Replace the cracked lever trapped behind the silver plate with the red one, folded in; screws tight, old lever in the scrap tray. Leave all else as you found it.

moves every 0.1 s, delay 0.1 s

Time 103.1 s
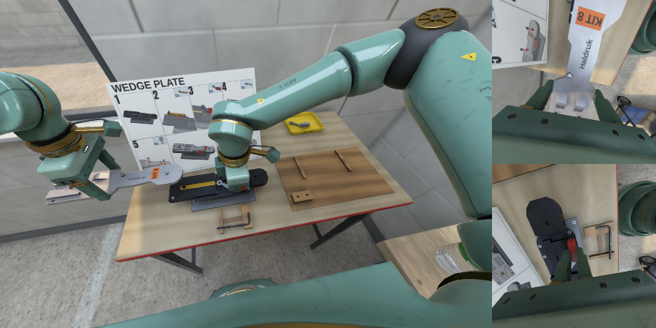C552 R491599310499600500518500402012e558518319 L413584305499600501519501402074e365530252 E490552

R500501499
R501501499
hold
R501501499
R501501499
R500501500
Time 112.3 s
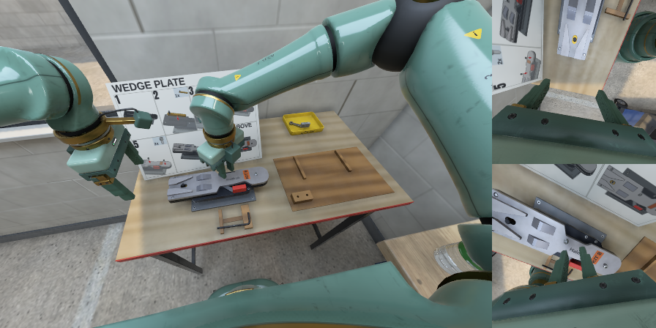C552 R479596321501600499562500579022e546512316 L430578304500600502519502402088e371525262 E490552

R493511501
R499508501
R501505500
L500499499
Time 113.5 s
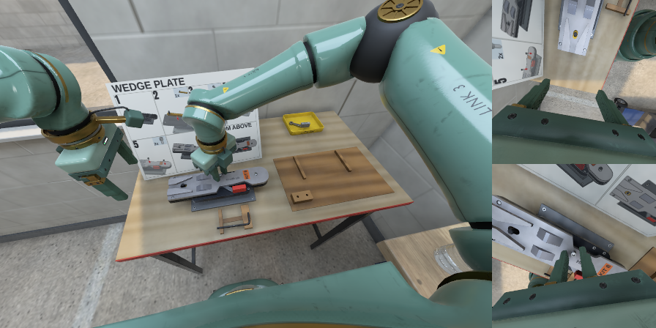C552 R477600321501600500561500579022e543515317 L429577304500600501519501402088e370525261 E490552

L500500500
hold
hold
R500499500500524500478
R500499500500549500500
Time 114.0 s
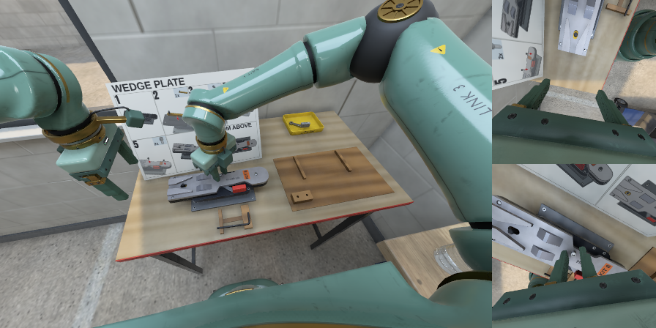C552 R477600321501600500571500570017e543515317 L429577304500600501519501402088e370525261 E490552

R501499500500559500500
R501499500500560500500
R501499500500560500500
R501498500500560500500
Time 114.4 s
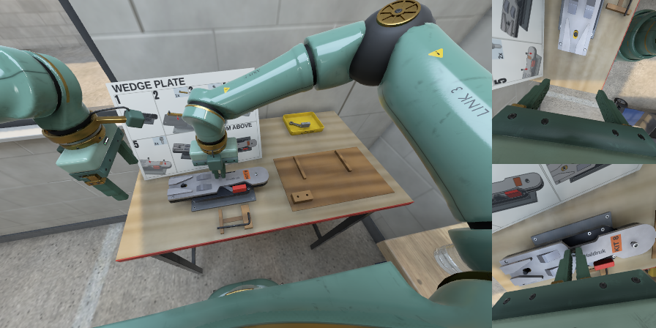C552 R478600321500600499599500489009e544517317 L429577304500600501519501402088e370525261 E490552

R501498500500560500500
R501498500500560500500
R501498500500560500500
R501498500500560499500
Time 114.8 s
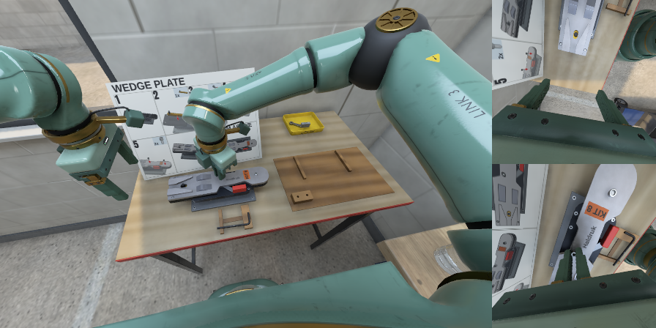C552 R478600320499600499553500415009e545519318 L429577304500600501519501402088e370525261 E490552

R501499500500560499500
R501499500501560500500
R501499500501560500500
R501499500500560500500
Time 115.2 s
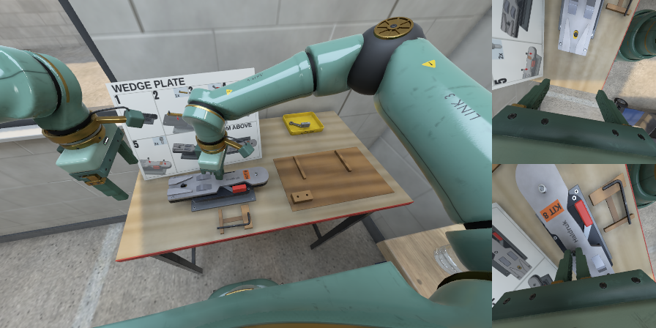C552 R478600320499600500466500406009e546521318 L429577304500600501519501402088e370525261 E490552

R501499500500559500500
R501499500500559499500
R501499500500560499500
R501499500500560500500
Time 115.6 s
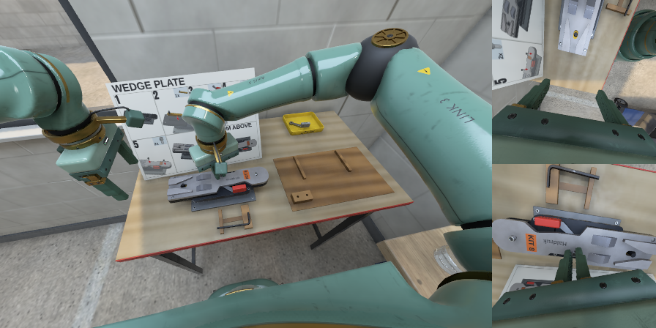C552 R477600320500600500405500468009e547524319 L429577304500600501519501402088e370525261 E490552

R501499500500560500500e502504501
R501499500500560500500
R501499500500560499500
R501499500500560499500
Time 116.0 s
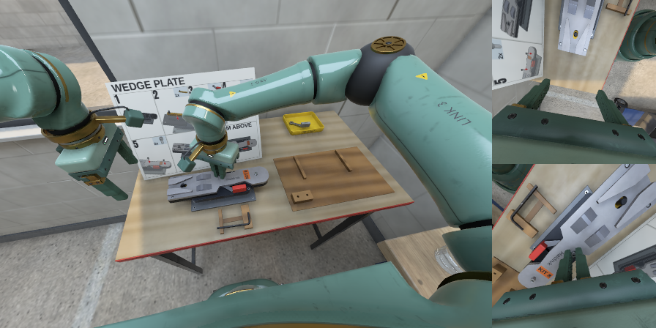C552 R477599320500600500416500554009e548527319 L429577304500600501519501402088e370524261 E490552

R501499500500559500500
R501499500500559500500
R501499500500560499500
R501499500500556499500
